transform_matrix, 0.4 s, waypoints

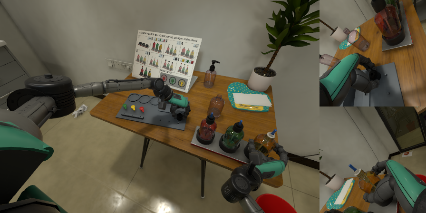R 508 -152 837, 96 11 -26, 11 -99 0, 59, tips 15 7 124, 24 81 125, 6 81 126, -10 40 66, -21 39 60. L 566 183 776, 1 0 -100, -52 85 -1, 23, tips 15 -27 124, 24 -65 126, 6 -64 125, -9 -40 61, -21 -40 55. Base. Head 27 39. Camera 128 39 1303, 61 35 -71, 45 -89 -5
right matrix: 0.255 0.109 0.961 0.508 0.025 -0.994 0.106 -0.152 0.967 -0.003 -0.256 0.837; gripper: 0.059; thumb: 0.015 0.007 0.124; index: 0.024 0.081 0.125; middle: 0.006 0.081 0.126; ring: -0.010 0.040 0.066; little: -0.021 0.039 0.060
left matrix: -0.853 -0.522 0.008 0.566 -0.522 0.853 -0.004 0.183 -0.004 -0.008 -1.000 0.776; gripper: 0.023; thumb: 0.015 -0.027 0.124; index: 0.024 -0.065 0.126; middle: 0.006 -0.064 0.125; ring: -0.009 -0.040 0.061; little: -0.021 -0.040 0.055
base: 0.000 0.000 0.000
head: 0.470 0.679

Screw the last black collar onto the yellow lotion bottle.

right matrix: 0.255 0.109 0.961 0.509 0.025 -0.994 0.106 -0.152 0.967 -0.003 -0.256 0.837; gripper: 0.042; thumb: 0.016 0.013 0.124; index: 0.023 0.077 0.125; middle: 0.006 0.078 0.125; ring: -0.010 0.041 0.065
left matrix: -0.853 -0.522 0.007 0.566 -0.522 0.853 -0.004 0.182 -0.004 -0.008 -1.000 0.776; gripper: 0.008; thumb: 0.016 -0.036 0.123; index: 0.023 -0.061 0.124; middle: 0.006 -0.061 0.123; ring: -0.009 -0.040 0.058; little: -0.021 -0.040 0.053
